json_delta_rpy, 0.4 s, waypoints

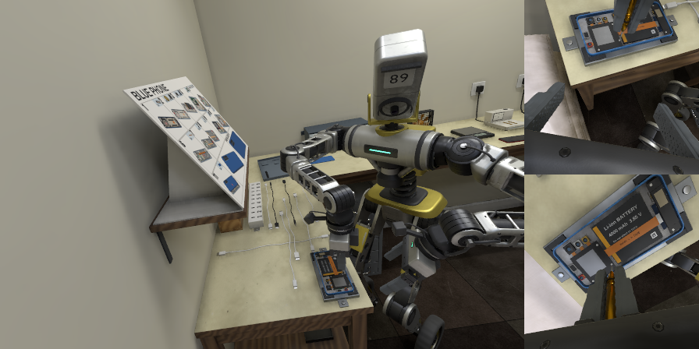R 454 82 62, 0 0 -100, -85 -53 0, 9. L 406 189 67, 25 -56 -79, -92 -40 0, 107. Base. Camera 899 425 612, -51 -75 -41, -77 62 -17

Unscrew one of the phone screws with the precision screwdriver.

{"right": {"position": {"x": -0.3, "y": 0.2, "z": -1.5}, "rotation": {"roll": 0.0, "pitch": 0.0, "yaw": 0.2}, "grip": 0.00}, "base": {"forward": -0.1, "left": 0.0, "turn_left": 0.0}}
